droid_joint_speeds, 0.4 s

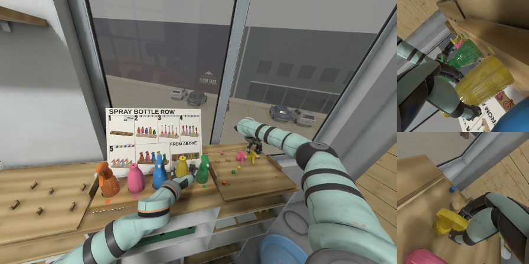R joints 75 83 -73 61 99 -108 140, 510 -650 58, 0 0 -100, -29 -96 0, 26, tips 13 20 104, 18 58 105, 4 59 105. L joints 66 7 -58 93 10 -45 -20, 520 -227 106, 94 -28 -17, 28 96 0, 54, tips 13 -6 104, 18 -72 105, 4 -74 105. Torso joints 185. Base. Head -31 19. Camera 182 -52 489, 72 -49 -49, -51 -85 10

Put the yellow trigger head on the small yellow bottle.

[0.00, 0.00, 0.00, -0.01, 0.01, 0.00, -0.04, 0.84, 0.000, 0.010, 0.000, 0.000, -0.015, 0.000, 0.000, -0.011, 0.000, 0.00, 0.00, 0.00, 0.00, 0.00, 0.00, 0.00, 0.42, 0.000, 0.006, 0.000, 0.000, 0.000, 0.000, 0.000, 0.014, 0.000, 0.000, 0.000, 0.000, 0.000, 0.00, 0.00]
